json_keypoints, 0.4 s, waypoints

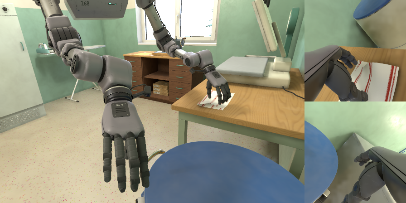R 732 -115 873, 22 -13 -97, 97 -11 23, 96, tips 15 -12 123, 26 105 124, 5 106 125, -16 106 122, -40 102 103. L 403 451 794, 4 12 -99, -100 9 -3, 72, tips 15 -3 124, 24 -90 125, 5 -90 126, -15 -90 122, -37 -90 109. Base. Camera 1012 -196 1136, -83 40 -38, 44 90 -4
{"right": {"points": [706.4, -99.4, 989.1, 676.2, -108.7, 859.7, 788.4, -121.5, 886.4], "thumb": [15.0, -12.0, 123.1], "index": [25.9, 105.4, 124.4], "middle": [5.0, 106.3, 125.3], "ring": [-16.1, 106.2, 121.7], "little": [-39.7, 102.0, 103.2]}, "left": {"points": [397.9, 436.2, 912.8, 357.0, 455.0, 792.6, 448.1, 446.4, 795.1], "thumb": [15.1, -3.3, 124.3], "index": [24.4, -89.8, 125.3], "middle": [5.0, -89.8, 125.6], "ring": [-14.7, -90.4, 122.0], "little": [-37.1, -90.1, 108.7]}, "base": [0.0, 0.0, 0.000]}

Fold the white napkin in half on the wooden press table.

{"right": {"points": [706.3, -100.3, 988.8, 676.1, -109.7, 859.3, 788.2, -122.4, 886.0]}, "left": {"points": [397.6, 434.5, 904.9, 356.1, 453.2, 784.8, 447.2, 444.6, 786.8], "thumb": [15.3, -4.3, 124.3], "index": [24.4, -88.9, 125.2], "middle": [5.0, -89.3, 125.6], "ring": [-14.9, -90.6, 122.0], "little": [-37.4, -90.0, 108.7]}, "base": [0.1, 0.1, 0.000]}
